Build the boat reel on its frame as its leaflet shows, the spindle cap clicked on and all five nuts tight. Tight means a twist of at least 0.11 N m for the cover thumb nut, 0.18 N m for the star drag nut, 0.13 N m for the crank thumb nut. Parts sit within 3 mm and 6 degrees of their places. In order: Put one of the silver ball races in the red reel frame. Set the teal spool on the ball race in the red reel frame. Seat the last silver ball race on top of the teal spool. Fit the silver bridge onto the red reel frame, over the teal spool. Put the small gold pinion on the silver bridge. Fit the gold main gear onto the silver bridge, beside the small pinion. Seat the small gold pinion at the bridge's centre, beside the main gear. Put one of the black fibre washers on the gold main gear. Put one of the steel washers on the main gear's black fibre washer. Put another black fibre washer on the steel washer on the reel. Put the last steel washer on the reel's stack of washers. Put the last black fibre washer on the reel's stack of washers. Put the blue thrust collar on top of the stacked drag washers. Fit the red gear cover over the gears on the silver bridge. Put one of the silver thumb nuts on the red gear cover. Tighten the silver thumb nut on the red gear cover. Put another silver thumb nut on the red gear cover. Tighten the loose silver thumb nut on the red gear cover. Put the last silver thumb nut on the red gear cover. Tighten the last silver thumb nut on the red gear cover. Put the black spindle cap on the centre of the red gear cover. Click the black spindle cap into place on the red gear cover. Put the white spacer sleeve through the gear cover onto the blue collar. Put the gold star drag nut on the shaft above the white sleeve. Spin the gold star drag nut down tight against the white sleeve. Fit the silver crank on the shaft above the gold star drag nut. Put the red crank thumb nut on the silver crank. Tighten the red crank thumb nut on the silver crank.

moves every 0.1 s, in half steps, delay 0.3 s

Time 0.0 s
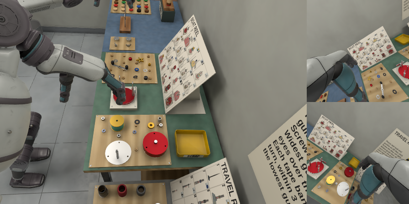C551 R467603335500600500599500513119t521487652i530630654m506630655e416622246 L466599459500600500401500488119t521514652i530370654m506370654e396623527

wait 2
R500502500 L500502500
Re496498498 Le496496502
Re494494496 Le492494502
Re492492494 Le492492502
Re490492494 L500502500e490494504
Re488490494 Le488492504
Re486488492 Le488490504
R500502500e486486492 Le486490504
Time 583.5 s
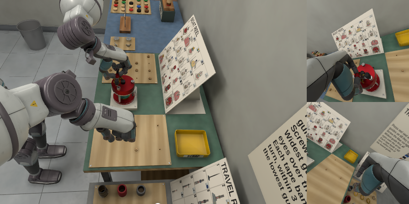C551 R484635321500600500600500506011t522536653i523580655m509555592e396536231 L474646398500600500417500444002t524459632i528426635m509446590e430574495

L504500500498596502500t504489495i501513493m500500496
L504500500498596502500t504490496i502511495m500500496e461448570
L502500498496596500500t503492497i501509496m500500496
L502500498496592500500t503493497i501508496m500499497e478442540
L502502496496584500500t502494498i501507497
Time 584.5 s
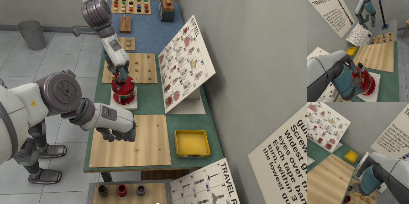C551 R484635321500600500600500506011t522536653i523580655m509555592e396536231 L475646397501600501429499570003t524459632i527426635m509445580e420549517

Lt501502500i500498500
Lt500504500i499496499
Lt500504500i499497500
Lt500502500m500500502
Lt501499500i500499500m500501506
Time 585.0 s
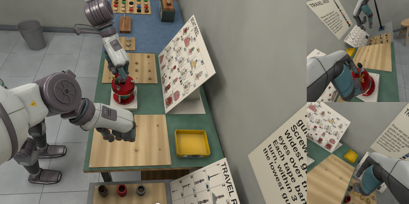C551 R484635321500600500600500506011t522536653i523580655m509555592e396536231 L475646397500600501431499572007t523462633i527424635m509446581e420548517

Lt501499501i500499500m500500508
Lm500500508
Lm500499506
hold
hold
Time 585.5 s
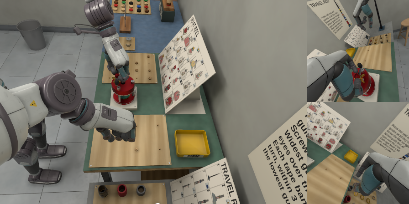C551 R484635321500600500600500506011t522536653i523580655m509555592e396536231 L475646397500600501431499572010t524464633i526421635m509446588e420548517

L500502500500476500500e498520502
L498502502500444500500
L496502502500420500500m499500501e500566488
L498498502500410498500
L498498500502406498500e528556450
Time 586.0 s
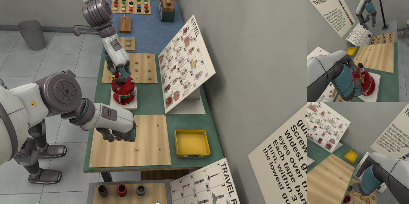C551 R484635321500600500600500506011t522536653i523580655m509555592e396536231 L475646397499600500423499563010t524464633i526420635m509445592e420550517

L496502500502404498500
L498502498504404498500e543550420
L498500498504404500500
L496500498506422500500t500497500i500503500e533540422
L496502498506458500500t500495500i500505500
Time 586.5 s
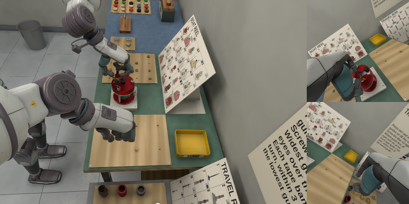C551 R484635321500600500600500506011t522536653i523580655m509555592e396537231 L474646398499600498401499486010t524464633i526420635m508446593e424566509

hold
Lt500497500
Lt501496497i501505497m500500498
Lt501488493i502512493m501501496
Lt502482490i504518490
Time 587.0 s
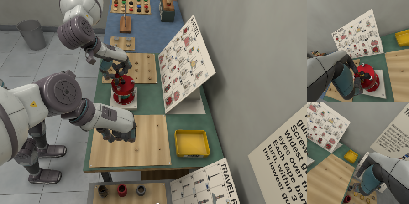C551 R484635321500600500600500506011t522536653i523580655m509555592e396536231 L474645398500600500417500444005t524460634i526424635m508446593e430574495

Lt501484492i503516492m500500496
L500498500500518500500t502483492i503517492m500500496
L502498500500554500500t504484493i501515493m500500496e482468548
L502500502498582500500t503487495i501512494m500500496
L504500500498594500500t504491496i499509496m500500496e463448580
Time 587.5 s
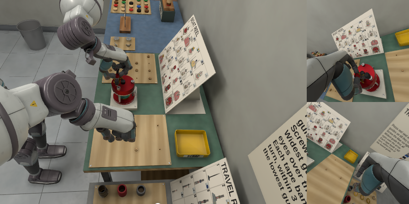C551 R484635321500600500600500506011t522536653i523580655m509555592e396536231 L474646398500600500416500446002t523458632i528426634m509446588e430574494

L504500500498596500500i499508496m500500496
L504500500498596500500m500500496e463446566
L504500498496592502500t502492497i501507497m500499497
L502500498496588502500t502493497i501506497e484438532
L502500498496578502500t501495498i501504498
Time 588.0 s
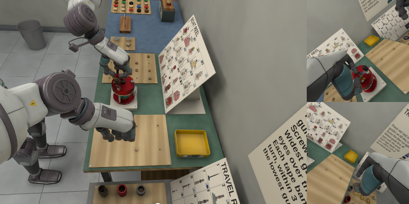C551 R484635321500600500600500506011t522536653i523580655m509555592e396536231 L474646398500600502402500519002t524459633i527426635m509446582e423563510

L504500498496546500500t500499499i500501499m500500501
Lt500501500i500501500m500501501
Li500499500
Li500499500
Lt500501500i500498500
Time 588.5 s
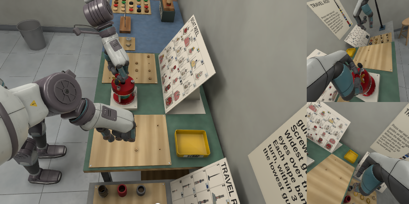C551 R484635321500600500600500506011t522536653i523580655m509555592e396536231 L475646397501600501431500572005t524461633i527426635m509445580e420549517

Lt500503500i499496500
hold
L500500500
hold
L500500500500494500500t500499500i500499500m500500506
L498502502500464502500m500500508e498530500
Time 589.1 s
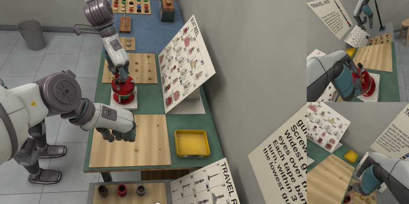C551 R484635321500600500600500506011t522536653i523580655m509555592e396536231 L475646397500600500430500572009t524464633i526422635m509446580e420549517

L496502502500434502500m500500508
L496500502500416500500m500500507e506566480
L498498502502408498500
L498500500504404498500m500499503e531554440
L496502498504404498500e541550426
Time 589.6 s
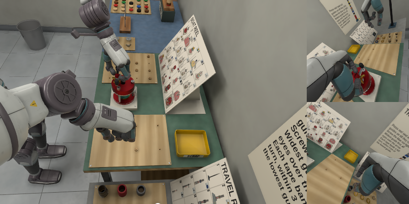C551 R484635321500600500600500506011t522536653i523580655m509555592e396537231 L475646397499600500415499553010t524463633i526421635m509446588e420555517

L498500498504404498500
L496502498504406500500i500501500e539552414
L496500498504436500500t500496500i500504500
L498498498506472498500i500505500
hold
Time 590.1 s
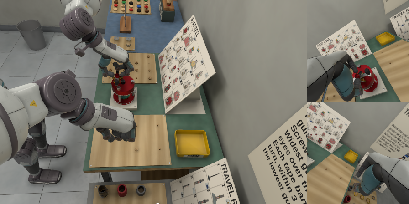C551 R484635321500600500600500506011t522536653i523580655m509555592e396536231 L474646398500600498404499470010t524463633i526420635m509445592e426570503

L498500500502500500500t501500500
L500502500t501493497i502508496m500500498
L500502500t502485492i503515491m500501496
Lt502482491i504517490
L500500500500502500500t502485493i503515492m500500496
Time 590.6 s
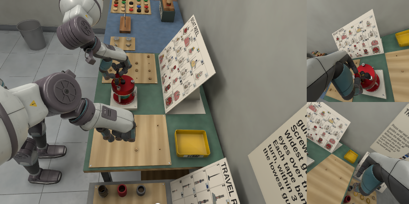C551 R484635321500600500600500506011t522536653i523580655m509555592e396536231 L473645398500600500417500444005t524460633i526424636m509445593e430574495

L502500500500532500500t502484493i503516492m500500496
L504500500500568500500t503485494i500515493m500500496e478458558
L504500500500590500500t504487494i500514493m500500496
L504500500498596500500t505488495i499512494m500500496e463448578
L504500500498596500500t504490496i500510495m500500496
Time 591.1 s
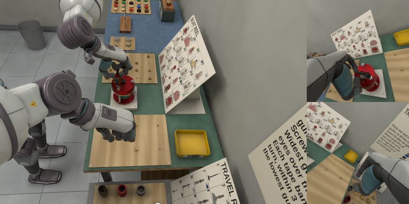C551 R484635321500600500600500506011t522536653i523580655m509555592e396536231 L474646398500600500412500452002t523458632i529426635m509446587e429573497

L504500500496596500500t504491497i501508496m500500496e465446562
L504500498496592502500t503492497i501507496m500499497
L502502498496586502500t503493498i501506497
L504500498496564500500t501496499i501503499e500444508
L504500498496532500500t499500500i500501500m500501501
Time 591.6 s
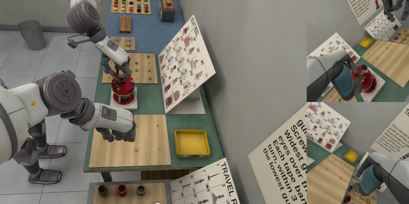C551 R484635321500600500600500506011t522536653i523580655m509555592e396537231 L474646397500600501406500534003t523459632i527426635m509446581e421559514

Lt499500500i500499500
Lt499500500
Lt499500500i500499500m500500501
Lt500501500i500499500
Lt499503499i499497500
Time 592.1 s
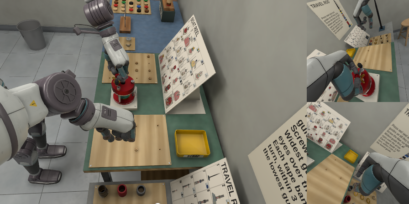C551 R484635321500600500600500506011t522536653i523580655m509555592e396536231 L475646397500600500431500572005t524461633i527426635m509446580e420548517

Lt500503499
Lt500503499
Lt500501500i500499500
Lt501499501i500498500m500500505
Lm500500508
Lm500500508
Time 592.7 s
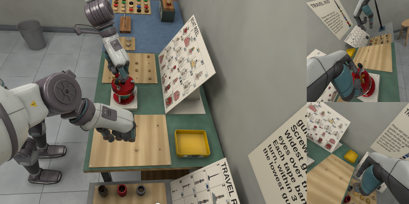C551 R484635321500600500600500506011t522536653i523580655m509555592e396536231 L475646397500600500431500572010t523465632i526422635m509446581e420548517

Lm500500507
hold
L498500502502482500500
L498500502502450502500
L496502502500426500500e500564490
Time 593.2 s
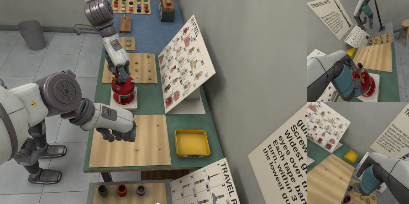C551 R484635321500600500600500506011t522536653i523580655m509555592e396536231 L475646397500600500431500572010t524464633i526420635m509446591e420548517

L498500502500412498500
L496500500502406498500m500500501e526556452
L496500500502404500500
L496500498504404498500e541548424
L494502498504404500500
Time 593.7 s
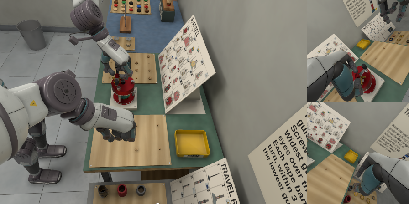C551 R484635321500600500600500506011t522536653i523580655m509555592e396537231 L474646398499600499403499524010t524464633i526420635m509446592e420560515

L496500498504416500500t500498500i500502500e535546420
L498500498504450500500t500496500i500505500
Lt500496500
Lt500497500i501504500
Lt500501500i500501500
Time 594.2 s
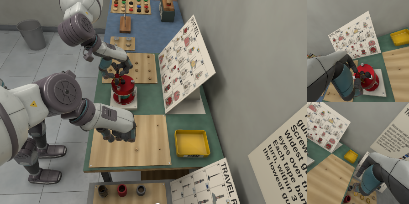C551 R484635321500600500600500506011t522536653i523580655m509555592e396536231 L474645398499600498415499447009t524463633i526421635m509446593e428573498

Lt501493497i502508496m500500498
Lt502486493i503515492m500501496
Lt502483492i503516491
L500500498500512500500t502484493i503516492m500500496
L502500498500546500500t501486494i502515493m500500496e486472538
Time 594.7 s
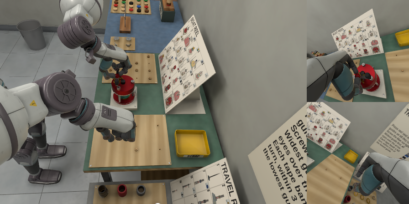C551 R484635321500600500600500506011t522536653i523580655m509555592e396536231 L474645398500600500417499444003t524459632i527426635m509446592e429574495

L504500500500578500500t501487495i502514494m500500496
L504502498500594500500t502489495i501512494m500500496e465450578
L502502500498596500500t502491496i502510495m500500496e463448576
L502502498496596500500t501493497i501508496m500500496
L502502496496594502500t501495498i500506497m500500497e468448554
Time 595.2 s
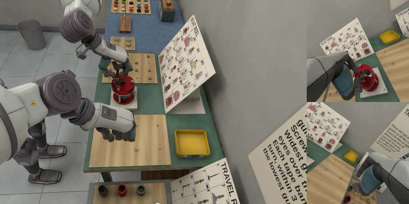C551 R484635321500600500600500506011t522536653i523580655m509555592e396536231 L474645398500600501402500480002t524459633i527426636m509447585e427569502

L500502496498590502500t501496498m500499497
L500500496498582500500t501497499i501504498m500499499e496434516
L502500498496552500500t500499499i500502499
L502500498496520500500t500500501i501500500m500501502
Lt499500500i500499500
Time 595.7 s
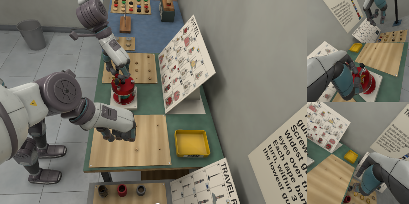C551 R484635321500600500600500506011t522536653i523580655m509555592e396536231 L475646397500600502420499560003t524459632i527426635m509446580e420555516

Lt500501500i500498500
hold
Lt500503500i499497500
Lt500504500i499497500
L500500500t500504500
Lt500501500i500497500m500500502
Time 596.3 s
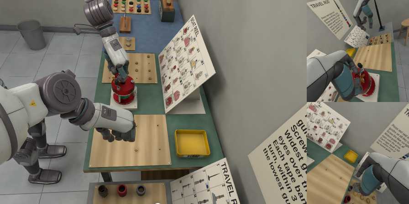C551 R484635321500600500600500506011t522536653i523580655m509555592e396536231 L475645397500600500431500572005t524461633i527425635m509447582e420549517

L500500500500496500500i500498500m500500506
L498502502500470502500t500499501m500500508
L496502502500440502500m500499507e496552496
L496502502502418500500m500499505
L498498500502408498500m500499503e520558462
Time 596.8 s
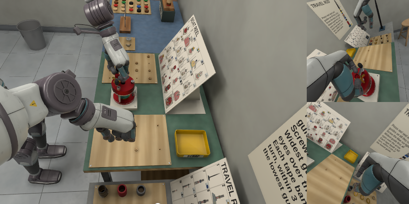C551 R484635321500600500600500506011t522536653i523580655m509555592e396536231 L475645397500600500430500571010t524464633i526420635m509447584e420549517

L498500500502404498500m500499502
L498500500502404498500e537550432
L496502500504404498500
L496500498506406500500e541550412
L496502498506430500500t500498500i500502500
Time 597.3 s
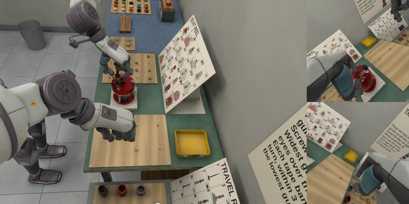C551 R484635321500600500600500506011t522536653i523580655m509555592e396536231 L474645398499600499400499508010t524464633i526420635m509446592e422564511

L498500498504466500500t500495500i500505500
hold
Li500504500
Lt500502500i500501500
L500500500502500500500t501494496i502508496m500500498
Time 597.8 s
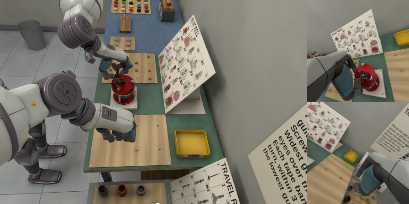C551 R484635321500600500600500506011t522536653i523580655m509555592e396536231 L473645398500600499417499445008t524462633i526422635m509445592e429575496

Lt502486493i503514492m500501496
Lt502483491i503517490
L500500500500508500500t502486494i503514493m500500496
L502500500500542500500i503514493m500500496e488472536
L504500500500576500500t502487495i503513494m500500496
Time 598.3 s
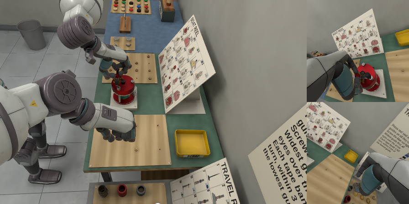C551 R484635321500600500600500506011t522536653i523580655m509555592e396536231 L473645398500600500417500444002t524459632i527426635m509446591e429575495

L504500500498594500500t502489495i501512494m500500496e467448578
L504500498498596500500t502491496i501511495m500500496
L504500498498596500500t502492497i501509496m500500496e463450568
L502500498496594500500t502493497i501508496m500500496
L502502496496590502500t502494498i501507497m500499497e480440536
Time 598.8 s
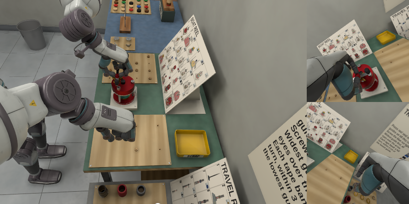C551 R484635321500600500600500506011t522536653i523580655m509555592e396536231 L474645398499600501401500487002t524458632i528426635m509446584e425567506

L500502496496584502500t501496499i500505498
L502500496496556500500t501498499i501502499m500500501
Lt500501500i501500500m500501502
hold
Li500499500
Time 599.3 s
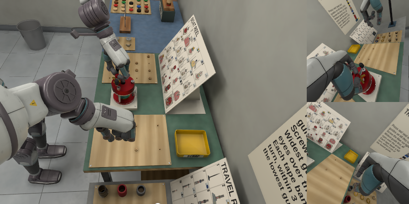C551 R484635321500600500600500506011t522536653i523580655m509555592e396536231 L475645398500600501424499565003t524459632i527426635m509445579e420552517

L500500500500500500500t500501500i499499500
Lt500502500i499497500
Lt501504500i500495500
Lt501504500i500496500
Lt500502500m500500502
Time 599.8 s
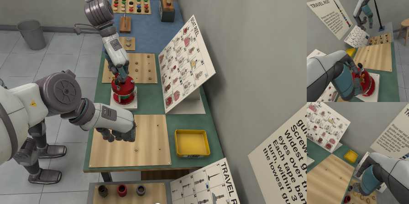C551 R484635321500600500600500506011t522536653i523580655m509555592e396536231 L475645397500600500431500572005t523461633i527425635m509446581e420550517

Lt500500501i499499500m500500507
Lm500500508
Lm500500508
Lm500499505
Lm500499504
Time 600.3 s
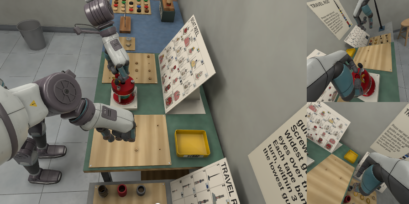C551 R484635321500600500600500506011t522536653i523580655m509555592e396536231 L475645397500600500431500572010t524464633i526420635m509446585e420550517

L500500500500498500500e502496498
L498502500500472502500e498520500
L496502502500440502500
L496502502500420500500e502566486
L498500502502410498500
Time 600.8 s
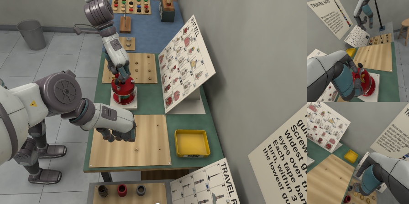C551 R484635321500600500600500506011t522536653i523580655m509555592e396536231 L475645397500600500429500570011t524464633i526420635m509445593e420549517

L498498500502406498500e530556446
L498500498502404498500
L498500498504404498500e541550420
L496502498504404500500
L496500498506424498500e531538426
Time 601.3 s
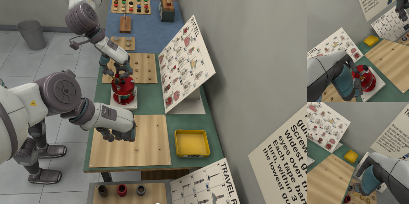C551 R484635321500600500600500506011t522536653i523580655m509555592e396536231 L474645398499600498400499502011t524464633i526420635m509445593e422564512

L496502498506462500500
hold
L500500502502498500500
Lt500497500i500504500
Lt500495500i500505500
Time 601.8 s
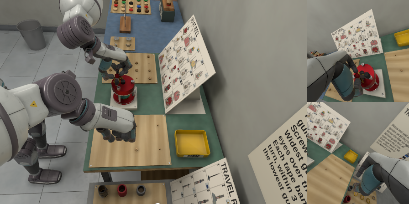C551 R484635321500600500600500506011t522536653i523580655m509555592e396536231 L473646397500600499417499445011t524464633i526420635m509445593e429575495

Li500505500
Lt500497500i500501500
Lt501499499i501504498
Lt501492495i502511494m500500497
Lt502485491i503518490m500501496
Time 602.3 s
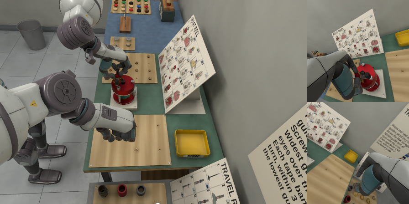C551 R484635321500600500600500506011t522536653i523580655m509555592e396536231 L473646398500600500417500444005t524460634i526424636m509445593e429575495

Lt502484492i503517491
L500500498500522500500i503516492m500500496
L502500498500558500500t502486494i503515493m500500496e482466550
L504500500500586500500t503488495i503514494m500500496
L504500500498594500500t503489495i503513494m500500496e465450578
L504500498498596500500t503491496i502511495m500500496
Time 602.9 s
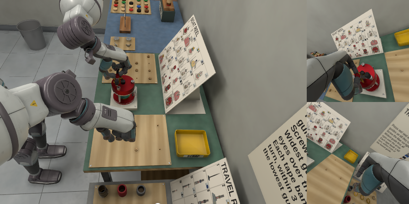C551 R484635321500600500600500506011t522536653i523580655m509555592e396536231 L473646398500600500414500449002t523458632i527426635m509446589e429574496

L502500496498596500500t502493497i501509496m500500496e467448562
L502500496498592500500t502494497i500508496m500500496
L500502496496588502500t501494498m500499497e486436528
L500500496496574502500t500496499i501505498m500499499
L502500498496542500500t500499500i501502500m500500501
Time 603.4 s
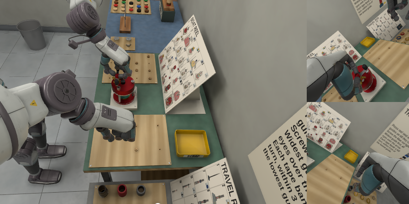C551 R484635322500600500600500506011t522536653i523580655m509555592e396537231 L474646398500600501404499529002t524459632i527426635m509446582e421561514

L502500500t499500500i501500500m500501502
Lt499500500i500498500
Lt500501500i500498500
Lt500501500i500498500
Lt500504500i500496500
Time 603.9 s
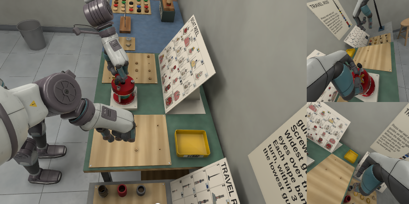C551 R484635321500600500600500506011t522536653i523580655m509555592e396536231 L474646397500600500431500573004t525460633i527426636m509445580e420549517

hold
hold
Lt500501500i499498500m500500505
L500502500500490500500t500499500m500500508
L498502502500460502500m500500508e496536500
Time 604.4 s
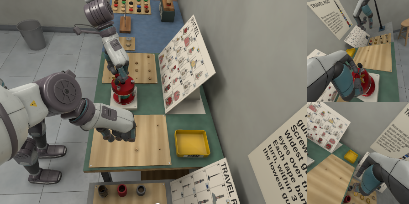C551 R484635321500600500600500506011t522536653i523580655m509555592e396536231 L475646397500600500431500572010t524464633i527421636m509446581e420550517

L496502502500432502500m500499506
L498498502502414498500m500499504e510562476
L498498500502408498500
L498500500502404498500e533552440
L498502500504404498500
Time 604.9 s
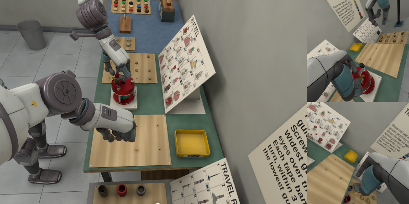C551 R484635321500600500600500506011t522536653i523580655m509555592e396536231 L474646397498600499411499545010t524463633i526420636m509446591e419556517

L498500498504404498500e541550416
L496500498504408500500
L496500498504440500500t500498501i500504500
L498502498506476500500t500496501i500505500
Li500505500
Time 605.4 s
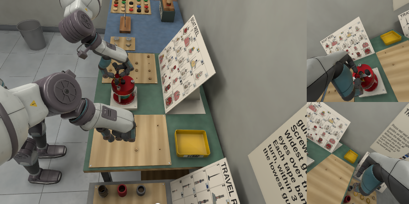C551 R484635321500600500600500506011t522536653i523580655m509555592e396536231 L474646398500600498408499461010t524463633i526420636m509445592e426571503

Lt500497500
Lt500501499i500500499
L500500500t500496497i501507497m500500499
Lt501488494i503514493m500501496
Lt502484492i504518491
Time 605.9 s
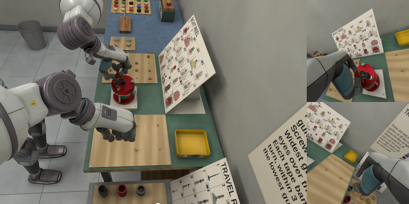C551 R484635321500600500600500506011t522536653i523580655m509555592e396536231 L473646398500600500417500444005t525460634i526424636m509445592e429576495

L500498500500518500500t502486493i503515492m500500496e498482516
L502498500498554500500t501487494i501514493m500500496
L504498498498584500500t501488495i500513494m500500496e473450572
L502498500498594500500t501490496i502512495m500500496
L502500500498596500500t500491496i502510495m500500496e461448574
L502500498498596500500t499493497i502509496m500500496
